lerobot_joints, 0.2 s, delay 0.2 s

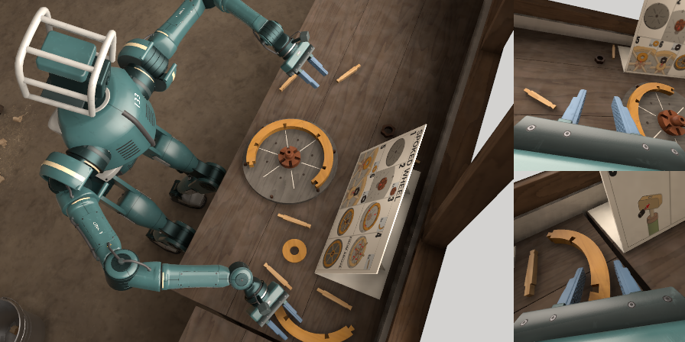R joints 91 32 -112 62 -137 45 80, 745 -320 817, 77 -27 -58, -33 -94 1, 50. L joints 125 82 -122 107 -105 38 24, 555 404 938, 81 -13 -58, -16 -99 0, 46. Torso joints 254. Base. Camera 856 -411 2081, -28 35 -90, 91 41 -12
{"right_j1.pos": 91.1, "right_j2.pos": 32.2, "right_j3.pos": -111.8, "right_j4.pos": 61.7, "right_j5.pos": -136.7, "right_j6.pos": 44.9, "right_j7.pos": 79.8, "right_grip.pos": 46, "left_j1.pos": 124.5, "left_j2.pos": 82.1, "left_j3.pos": -122.4, "left_j4.pos": 107.1, "left_j5.pos": -104.5, "left_j6.pos": 38.3, "left_j7.pos": 23.7, "left_grip.pos": 41, "t1.pos": 254.1, "forward.pos": 0.0, "left.pos": 0.0, "turn_left.pos": 0.0}

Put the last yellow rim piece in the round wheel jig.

{"right_j1.pos": 91.0, "right_j2.pos": 32.4, "right_j3.pos": -111.7, "right_j4.pos": 62.0, "right_j5.pos": -137.2, "right_j6.pos": 44.7, "right_j7.pos": 80.4, "right_grip.pos": 11, "left_j1.pos": 124.5, "left_j2.pos": 82.1, "left_j3.pos": -122.4, "left_j4.pos": 107.1, "left_j5.pos": -104.5, "left_j6.pos": 38.3, "left_j7.pos": 23.7, "left_grip.pos": 41, "t1.pos": 254.1, "forward.pos": 0.0, "left.pos": 0.0, "turn_left.pos": 0.0}
